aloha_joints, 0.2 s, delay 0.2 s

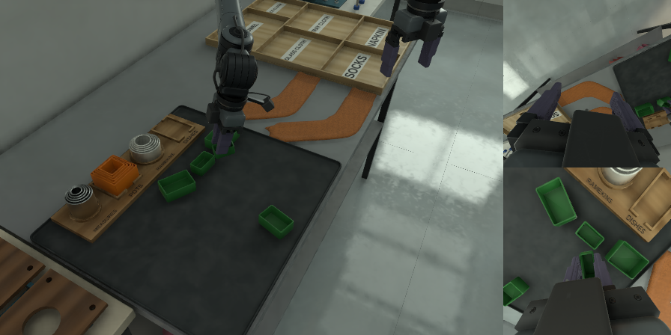R joints -20 8 17 102 1 -86 79, 283 -447 86, -7 -22 -97, -100 6 6, 27. L joints 13 -6 -43 101 11 -115 33, 390 -38 271, 0 0 -100, 0 -100 0, 94. Torso joints 634. Base. Camera 992 -665 744, -65 28 -71, 39 92 0
[0.230, -0.104, -0.748, 1.765, 0.191, -2.011, 0.577, 1.00, -0.346, 0.147, 0.291, 1.773, 0.018, -1.497, 1.376, 0.28, 0.634, 0.000, 0.000, 0.000]

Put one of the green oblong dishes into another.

[0.229, -0.104, -0.748, 1.763, 0.191, -2.008, 0.577, 1.00, -0.329, 0.095, 0.452, 1.759, -0.215, -1.458, 1.135, 0.20, 0.635, 0.000, 0.000, 0.000]
